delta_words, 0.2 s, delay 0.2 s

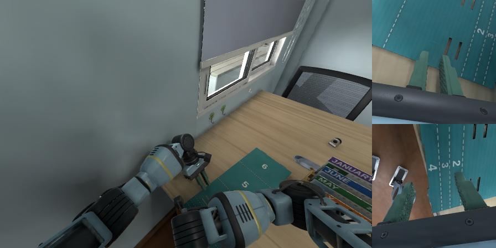R 50 577 114, 21 96 21, 68 -29 67, 60. L 82 582 273, 45 77 -45, -71 0 -71, 18. Head -3 41. Camera 617, 0 66 75, 100 0 0

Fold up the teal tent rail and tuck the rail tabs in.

R left 1 down 9 away 8 cw 5 L right 3 down 3 near 3 tipaway 0 E501500
